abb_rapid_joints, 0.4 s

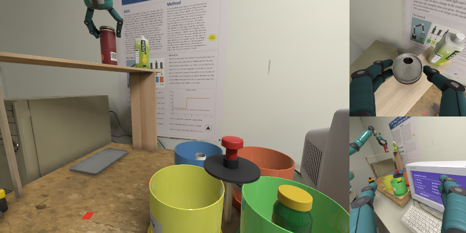R joints 8 30 51 119 -66 89 -125, 346 -343 304, 54 84 -7, 83 -55 -14, 126, tips 0 -75 146, 12 74 147, -12 74 147. L joints 98 80 -45 58 -125 88 -59, 591 623 514, 56 47 -68, 63 -77 -1, 62, tips 0 40 146, 12 -39 147, -12 -38 147. Torso joints 473. Base. Head 33 10. Camera 186 50 302, 83 53 -18, 54 -84 0
T_ROB_R: MoveAbsJ [8.2,30.1,50.7,119.4,-65.5,89.4,-124.9], vmax, fine, tool0;
T_ROB_R: g_MoveTo 126.1;
T_ROB_R: Set_thumb [0.0,-74.9,145.6];
T_ROB_R: Set_index [11.5,73.6,146.7];
T_ROB_R: Set_middle [-11.5,73.6,146.7];
T_ROB_L: MoveAbsJ [98.4,80.4,-45.4,58.0,-124.9,87.7,-59.0], vmax, fine, tool0;
T_ROB_L: g_MoveTo 61.7;
T_ROB_L: Set_thumb [0.0,40.3,145.6];
T_ROB_L: Set_index [11.5,-38.6,146.6];
T_ROB_L: Set_middle [-11.5,-38.3,146.5];
Set_torso [473.5];
Set_base [0.0,0.0,0.0];
Set_head [32.9,10.2];

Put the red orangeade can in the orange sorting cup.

T_ROB_L: MoveAbsJ [98.3,80.4,-45.4,58.0,-124.9,87.7,-58.9], vmax, fine, tool0;
T_ROB_L: g_MoveTo 38.7;
T_ROB_L: Set_thumb [0.0,33.4,145.6];
T_ROB_L: Set_index [11.5,-31.6,146.6];
T_ROB_L: Set_middle [-11.5,-32.3,146.1];
Set_head [32.8,10.3];
